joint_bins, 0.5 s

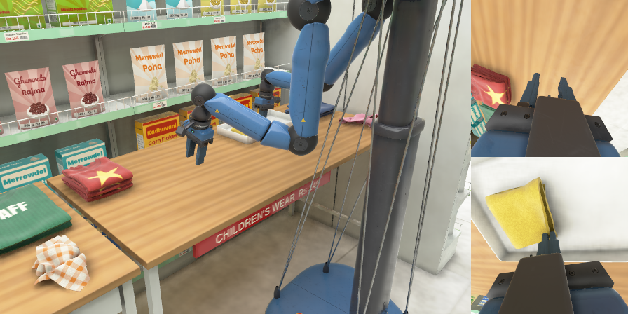R joints 9 30 60 10 -89 -6, 617 -260 852, 4 17 -99, -5 -98 -17, 2. L joints 32 -6 125 9 -106 -122, 389 371 943, 26 -1 -97, -96 5 -26, 40. Torso joints 737. Base. Camera -518 1152 1454, 62 -67 -40, -74 -68 -1

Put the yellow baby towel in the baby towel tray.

132 129 122 135 132 123 1 128 128 128 128 128 128 109 128 128 128 128
